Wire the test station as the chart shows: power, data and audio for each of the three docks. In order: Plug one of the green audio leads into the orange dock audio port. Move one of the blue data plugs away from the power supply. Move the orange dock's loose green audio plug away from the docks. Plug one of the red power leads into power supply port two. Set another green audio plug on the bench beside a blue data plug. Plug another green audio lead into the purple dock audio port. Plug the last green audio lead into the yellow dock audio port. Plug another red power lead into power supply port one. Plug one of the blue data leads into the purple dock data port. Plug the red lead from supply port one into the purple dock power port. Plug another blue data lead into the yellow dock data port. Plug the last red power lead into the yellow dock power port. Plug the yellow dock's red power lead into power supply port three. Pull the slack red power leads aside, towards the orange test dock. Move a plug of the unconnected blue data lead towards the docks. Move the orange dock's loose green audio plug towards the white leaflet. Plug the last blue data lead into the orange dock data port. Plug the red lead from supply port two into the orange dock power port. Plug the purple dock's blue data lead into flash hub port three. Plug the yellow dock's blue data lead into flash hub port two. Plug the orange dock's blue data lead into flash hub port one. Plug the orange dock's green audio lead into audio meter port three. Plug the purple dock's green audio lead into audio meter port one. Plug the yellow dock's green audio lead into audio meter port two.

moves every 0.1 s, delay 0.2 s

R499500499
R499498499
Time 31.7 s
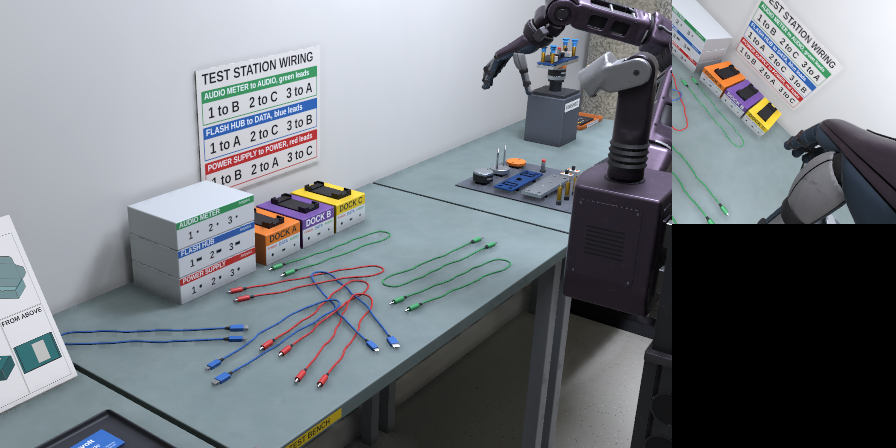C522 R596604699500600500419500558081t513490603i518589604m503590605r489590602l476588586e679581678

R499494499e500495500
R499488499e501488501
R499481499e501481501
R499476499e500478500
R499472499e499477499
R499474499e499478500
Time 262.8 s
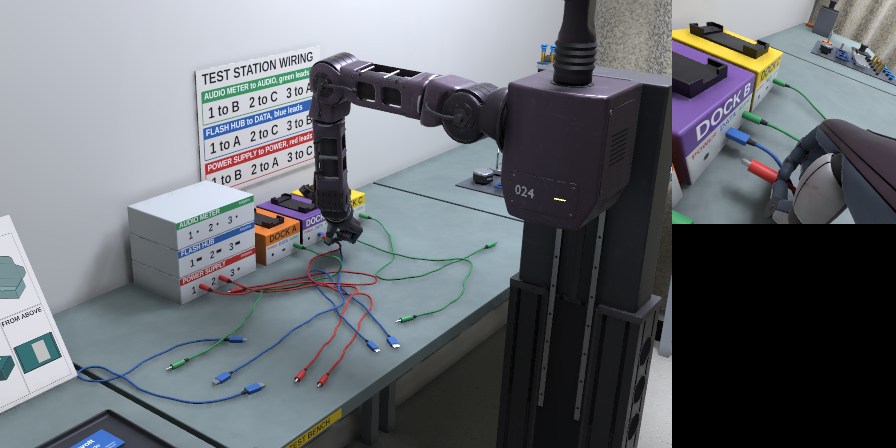C522 R504697703470593524568503573000t515529590i516543591m505538553r492536548l481535543e506591660

R499502500
R500501499
hold
hold
hold
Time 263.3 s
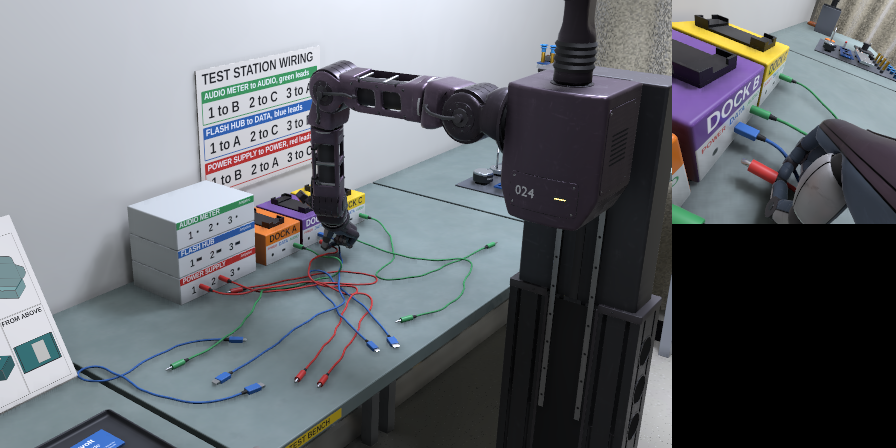C522 R503700704470592524568503573000t515529590i516543591m505538553r492536548l481535543e506595660

R499499501
R496499503500498501500
R493500505500497501500
R492500506500497500500
R493500505500498500500
R494500504
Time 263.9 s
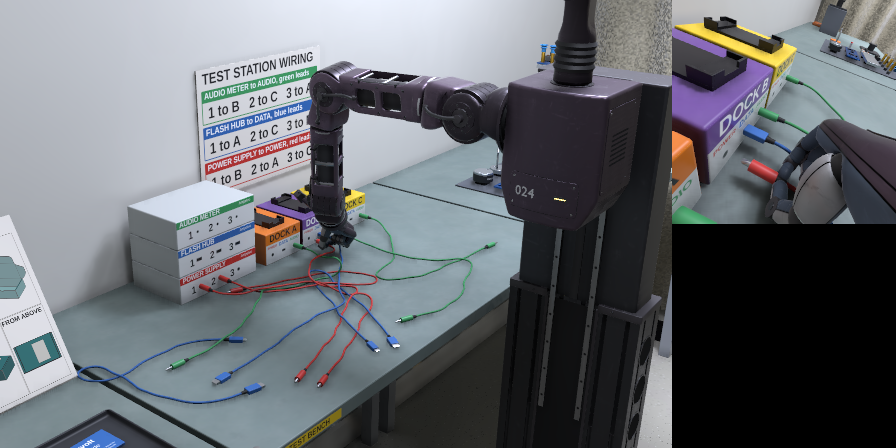C522 R501700706469592523566504575000t515529590i516543591m505538553r492536548l481535543e506595660

R495499504
R495499503
R496499501
R497499500
Rt501506497i501494497
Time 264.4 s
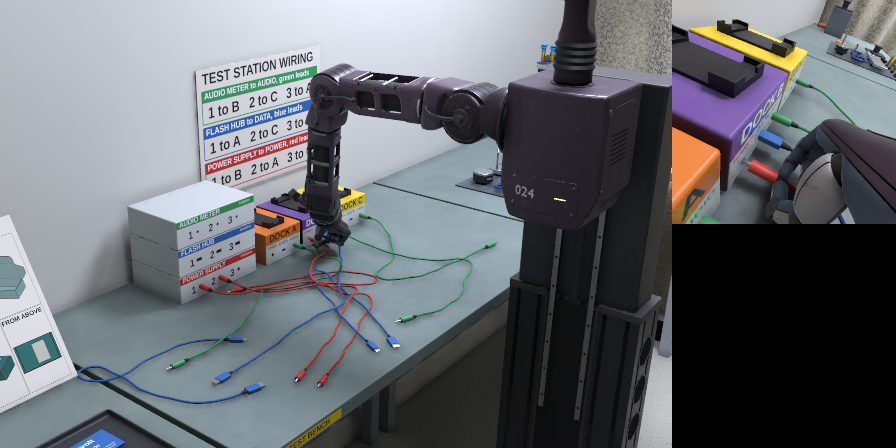C522 R498700708469592522565504576000t514529590i516543591m505538553r492536548l481535543e506597660

Rt501508497i501493496r499500499
Rt501509496
R499499501t501509496i501491495
Rt500510495i499491494
R497498500501499500500t500511495i499490493
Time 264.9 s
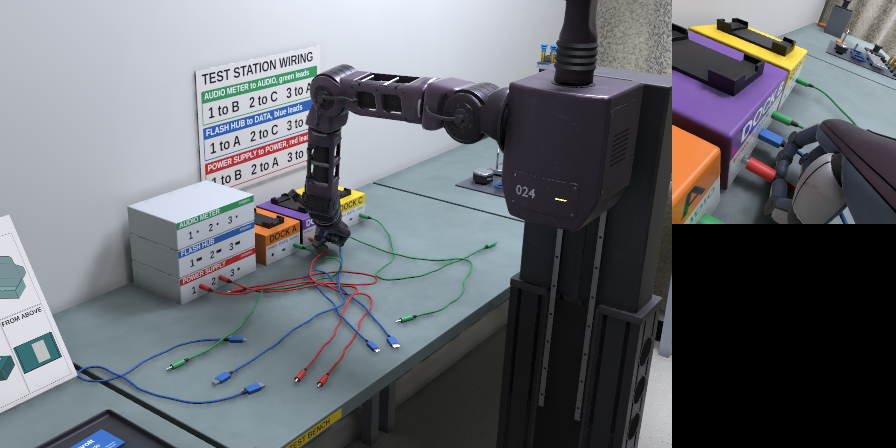C522 R498700708469592522565504576000t516529590i520543592m505538553r491536547l481535543e506597660

hold
Rt502515492i503486490
R500498500t502516491i503485489
R499497500
R499496501
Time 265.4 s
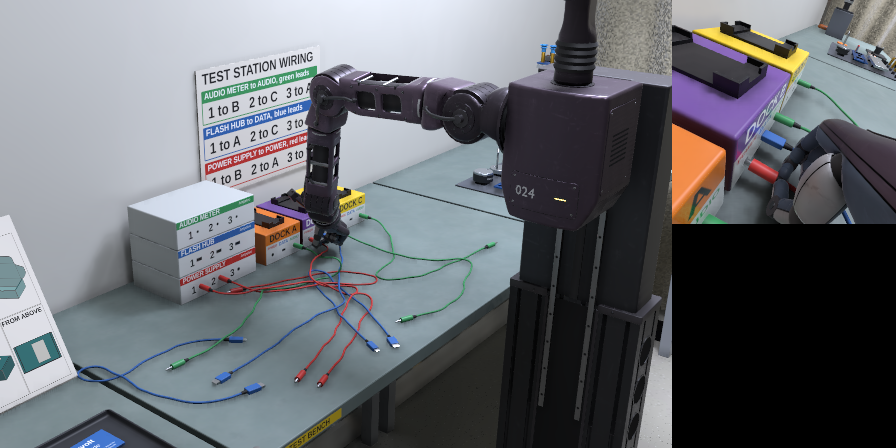C522 R497700708469592522565503576000t514530590i516542592m505538553r491536547l481535543e506597660

R497496501t503516491
R495497503
R493498504l500500499
R492498504
R491498504
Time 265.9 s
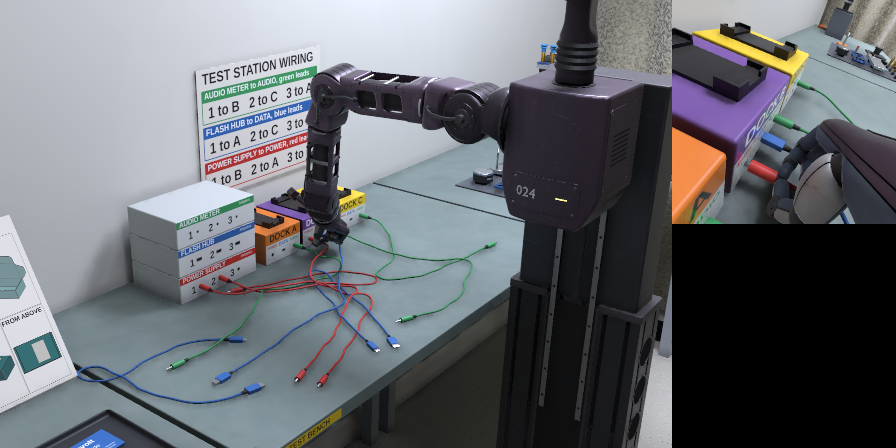C522 R497699709469592522565504576000t514530590i516543592m505538553r491536547l481535543e506596660

R490498504
hold
hold
hold
R495498502t502514492i503486490
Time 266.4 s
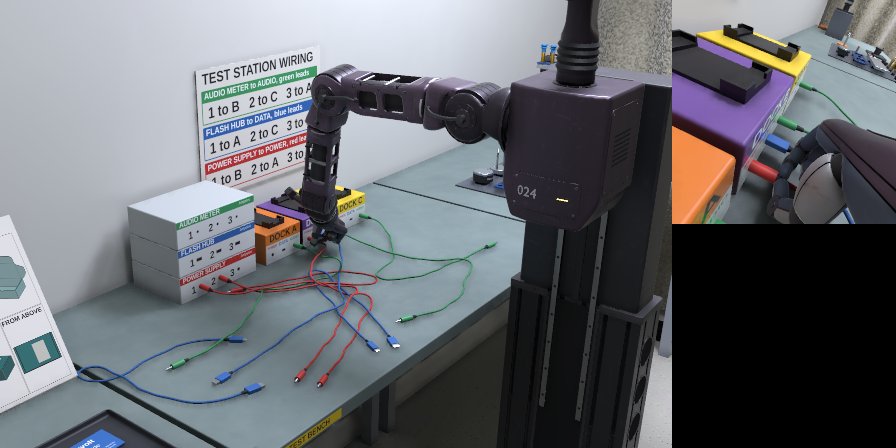C522 R496699709469592522565503576000t514531590i516543592m505538553r491536547l481535542e506597660

R496498501t502513493i503487491
R499498500t502511494i503488492
R502498498i503489493
R503498498t502510495
R503499497i502490493
R503499497t501507497i502493496
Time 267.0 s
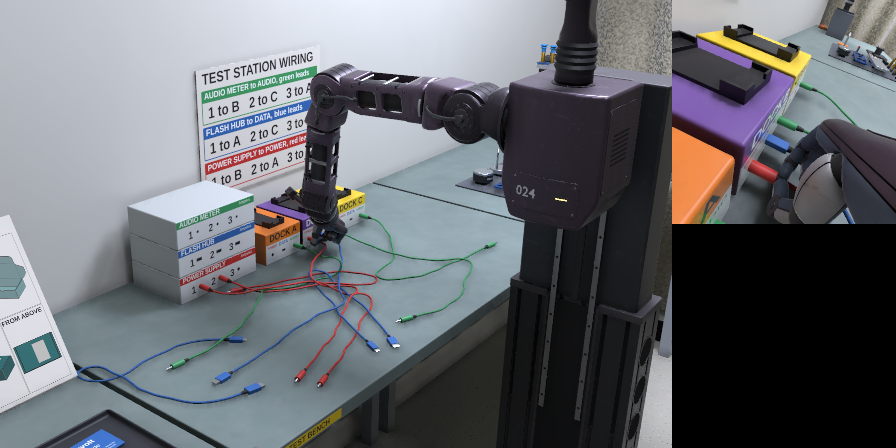C522 R496699709469592522565504576000t514530590i516543592m505538553r491536547l481535542e506596660

R503499497t500505498i501495497
Ri501494496l501500501
Rt501507497i502493496
Rt501508496i502492495
R501499498
hold
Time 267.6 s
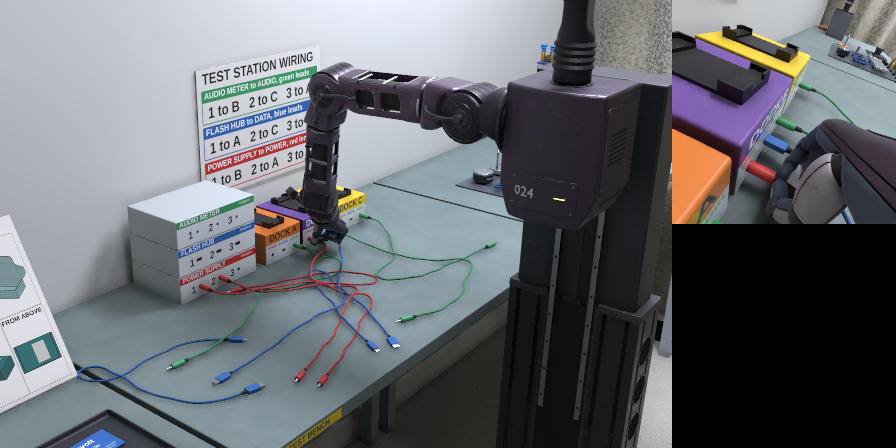C522 R496699709469592523565503576000t515530591i516543592m505538553r491536547l482535543e506596660

hold
hold
Ri501493495
R503499498t500504497i501499497m500499502r500500501l500500501
R503499497t499499499i499506499m500499507r500499504l500499503
Rt499496500i497509499m500500507r500498504l500499504
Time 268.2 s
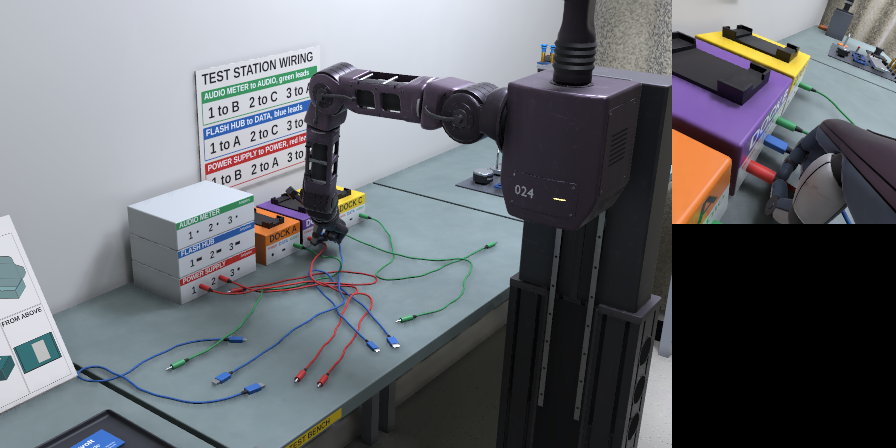C522 R496699709469592522565503576000t515530591i517543592m505538553r491536547l482535543e506596660

Rt499495500i498510500m500501506r501498506
Ri498506500m500500504
Ri499502500r500499504l501500501
Rl501499503
Rl500500501
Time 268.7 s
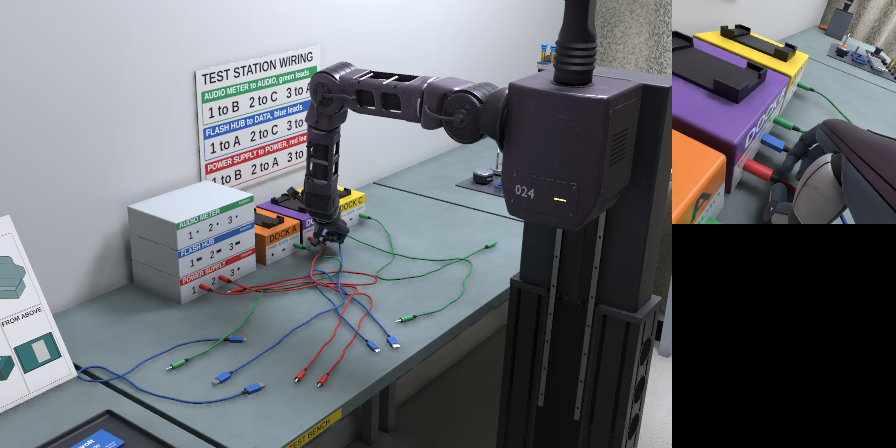C522 R497699709469592522565503576007t515526590i515553591m505537561r492534554l481534547e506596660

Rl500500501
Rl500500501
Rt500501500
Ri500500501
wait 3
R502496498i500500499
R503491497
R507484494
